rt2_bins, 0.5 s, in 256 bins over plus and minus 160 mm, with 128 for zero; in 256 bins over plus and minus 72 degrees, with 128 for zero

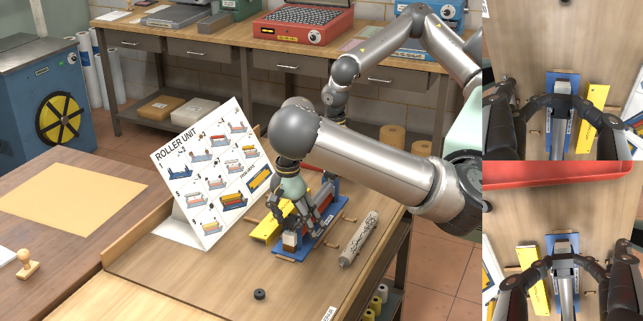R 487 -147 977, 0 0 -100, -100 -1 0, 27, tips 0 -23 144, 23 87 141, 0 21 146, -23 80 145. L 486 148 977, 0 0 -100, 100 0 0, 27, tips 0 22 144, 23 -79 145, 0 -22 146, -23 -85 143. Base. Camera -54 1201 1825, 47 -73 -49, -86 -51 -5

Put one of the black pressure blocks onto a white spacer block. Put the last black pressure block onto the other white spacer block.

0 128 128 122 130 128 128 231 128 128 128 128 128 128 128 128 128 128 128 128 128 129 122 127 129 128 231 128 128 128 128 128 128 128 128 128 128 128 128 128 128 128
